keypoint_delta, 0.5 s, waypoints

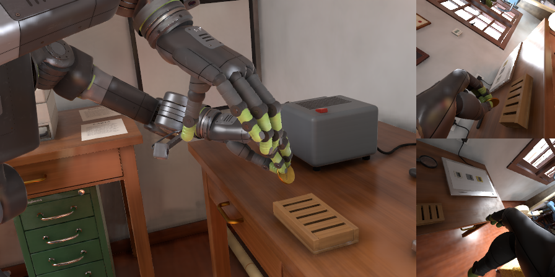R 10 156 485, 0 100 0, 88 0 -47, 96, tips 15 -12 123, 21 106 124, 4 106 125, -13 107 122, -28 104 102. L 97 281 667, 67 73 -14, -53 59 61, 0, tips 16 -41 124, 21 -54 125, 5 -55 125, -12 -49 122, -28 -51 109. Camera 378, -3 31 95, 100 10 0

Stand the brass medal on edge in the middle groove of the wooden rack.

R500500500500500500500500500 L570480463429541506427552498t502483493i499512495m500507497r500500500l500500500
